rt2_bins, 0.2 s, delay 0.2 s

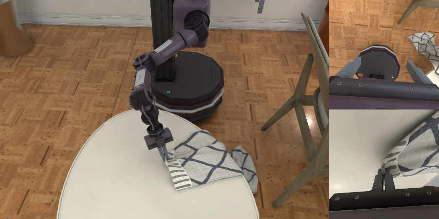R -31 -768 415, 31 -36 -88, 89 45 13, 4. L 372 -49 755, 0 0 -100, 0 -100 0, 110. Camera 85 -1522 1489, -10 69 -71, 99 11 -3

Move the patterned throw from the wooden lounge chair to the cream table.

0 91 119 122 119 138 116 255 128 128 128 128 128 128 0
